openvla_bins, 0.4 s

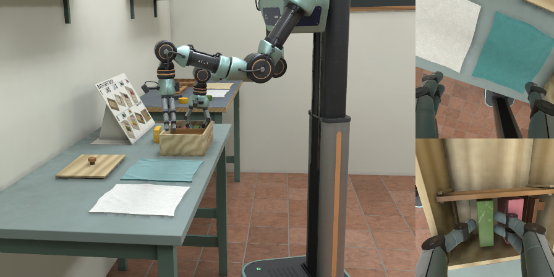R -49 -48 2253, -10 96 26, -99 -13 11, 27, tips 0 -23 146, 12 22 147, -12 22 147. L -132 -56 1733, 3 97 24, -16 -23 96, 126, tips 0 75 145, 12 -74 147, -12 -74 147. Base. Camera 563, -2 -97 -24

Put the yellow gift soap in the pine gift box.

126 98 121 128 128 128 63 128 126 128 128 130 128 128 130 128 128 128 128 128 128 128 255 128 128 128 128 128 128 128 128 128 128 128 128
